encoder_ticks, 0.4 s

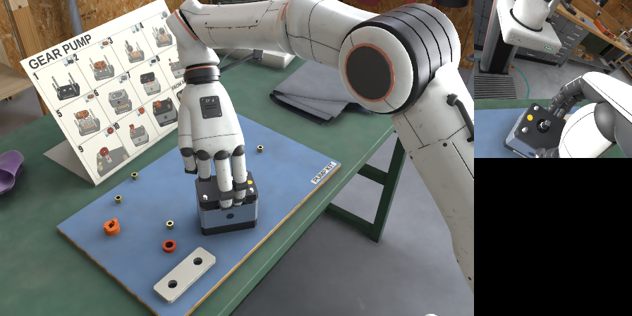R joints 16 42 68 -32 132 157, 583 -108 112, -2 1 -100, -74 68 2, 64, tips 21 24 177, 34 110 178, 9 110 178, -14 61 80, -31 60 72. Torso joints 505. Base. Camera 199 396 708, 44 -62 -64, -82 -58 0
2231,2523,2821,1681,3553,3837,64,21,24,177,34,110,178,9,110,178,-14,61,80,-31,60,72,505,0,0,2048

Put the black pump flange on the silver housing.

2231,2525,2829,1693,3534,3846,49,23,52,171,32,96,176,9,95,174,-15,61,80,-30,59,72,505,0,0,2048
